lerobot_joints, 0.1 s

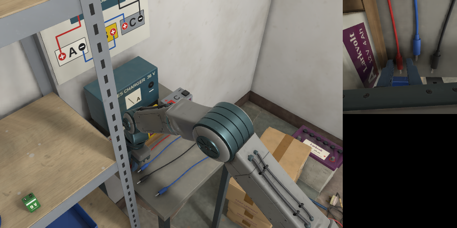R joints -17 47 -8 83 20 45 -102, 667 153 24, 10 16 -98, -98 -16 -12, 23. Torso joints 455. Base. Camera 84 404 907, 56 -41 -72, -59 -81 -1
{"j1.pos": -16.6, "j2.pos": 47.1, "j3.pos": -8.1, "j4.pos": 82.8, "j5.pos": 19.6, "j6.pos": 44.5, "j7.pos": -101.7, "grip.pos": 21, "t1.pos": 454.7, "forward.pos": 0.0, "left.pos": 0.0, "turn_left.pos": 0.0}

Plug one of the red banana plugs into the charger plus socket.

{"j1.pos": -16.4, "j2.pos": 47.8, "j3.pos": -7.7, "j4.pos": 82.6, "j5.pos": 19.5, "j6.pos": 44.0, "j7.pos": -102.1, "grip.pos": 21, "t1.pos": 454.7, "forward.pos": 0.0, "left.pos": 0.0, "turn_left.pos": 0.0}
